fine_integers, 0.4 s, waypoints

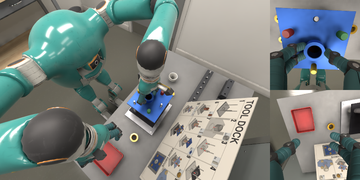R 518 -234 226, 1 1 -100, 10 99 1, 62, tips 0 -40 145, 12 39 146, -12 39 146. L 519 1 173, 0 0 -100, -1 -100 0, 34, tips 0 26 145, 12 -25 146, -12 -25 146. Base. Camera 626 -184 634, -32 34 -88, 79 61 -6
51808,-23388,22638,1642,31310,180,6229,0,-4037,14530,1152,3902,14627,-1151,3902,14627,51869,76,17276,-31411,145,-72,3444,0,2634,14473,1152,-2545,14641,-1151,-2494,14614,0,0,0

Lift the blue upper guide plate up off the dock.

51784,-23391,22682,1643,31307,179,6274,0,-4070,14533,1151,3974,14606,-1151,3974,14605,51892,52,19707,-31405,18,-61,1944,0,-1307,12320,1151,701,13244,-1151,538,13329,14,0,2
